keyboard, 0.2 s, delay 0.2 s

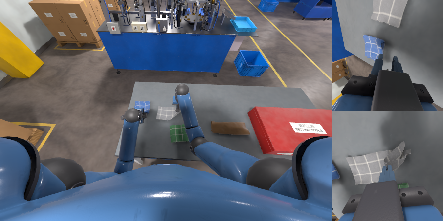R 90 698 468, -1 99 15, 100 1 -6, 2. L -163 679 380, 2 88 48, -3 48 -87, 28. Base. Head 0 58. Camera 1582, 0 85 53, 100 0 0

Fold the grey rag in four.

R> a9 w1 k1 q8 l1 x1 L> a12 r4 w3 k2 z3
